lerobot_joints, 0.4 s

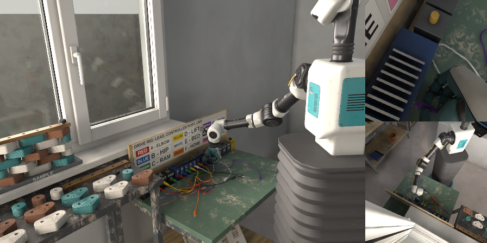R joints 12 46 53 -143 65 -60, 408 -557 30, 54 18 -82, -60 -60 -53, 1, tips 18 35 105, 20 56 108, 6 45 62, -10 43 55, -23 42 50. Torso joints 384. Base. Camera 505 980 783, 1 -95 -30, -100 0 -4
{"j1.pos": 11.5, "j2.pos": 46.0, "j3.pos": 52.6, "j4.pos": -143.3, "j5.pos": 64.9, "j6.pos": -60.0, "grip.pos": 1, "thumb_x.pos": 18.0, "thumb_y.pos": 34.8, "thumb_z.pos": 105.4, "index_x.pos": 19.6, "index_y.pos": 56.2, "index_z.pos": 107.5, "middle_x.pos": 6.2, "middle_y.pos": 45.2, "middle_z.pos": 61.8, "ring_x.pos": -9.9, "ring_y.pos": 43.2, "ring_z.pos": 55.0, "little_x.pos": -22.5, "little_y.pos": 42.4, "little_z.pos": 49.8, "t1.pos": 384.3, "forward.pos": 0.0, "left.pos": 0.0, "turn_left.pos": 0.0}

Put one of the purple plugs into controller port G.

{"j1.pos": 18.6, "j2.pos": 44.7, "j3.pos": 44.9, "j4.pos": -145.5, "j5.pos": 67.7, "j6.pos": -60.2, "grip.pos": 0, "thumb_x.pos": 21.3, "thumb_y.pos": 53.0, "thumb_z.pos": 94.2, "index_x.pos": 23.2, "index_y.pos": 36.6, "index_z.pos": 93.4, "middle_x.pos": 6.2, "middle_y.pos": 45.1, "middle_z.pos": 61.8, "ring_x.pos": -10.3, "ring_y.pos": 43.7, "ring_z.pos": 55.5, "little_x.pos": -21.5, "little_y.pos": 42.4, "little_z.pos": 50.9, "t1.pos": 384.3, "forward.pos": 0.0, "left.pos": -0.1, "turn_left.pos": 0.0}
